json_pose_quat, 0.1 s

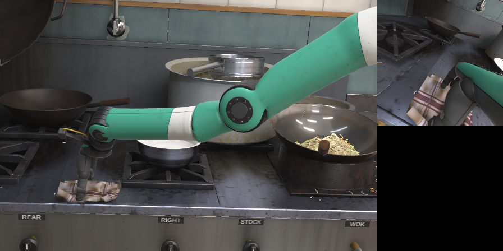R 865 165 821, 14 13 -98, 74 -67 2, 57, tips 22 4 153, 21 109 155, 9 54 93. Camera -270 1067 1442, 62 -73 -29, -75 -66 6
{"arm": {"position": [0.865, 0.165, 0.821], "rotation": [0.033, -0.910, -0.402, -0.094], "gripper": 0.057, "thumb": [0.022, 0.004, 0.153], "index": [0.021, 0.109, 0.155], "middle": [0.009, 0.054, 0.093]}}

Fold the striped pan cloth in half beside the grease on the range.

{"arm": {"position": [0.864, 0.165, 0.818], "rotation": [0.029, -0.910, -0.402, -0.094], "gripper": 0.058, "thumb": [0.021, 0.004, 0.153], "index": [0.022, 0.109, 0.155], "middle": [0.008, 0.054, 0.093]}}
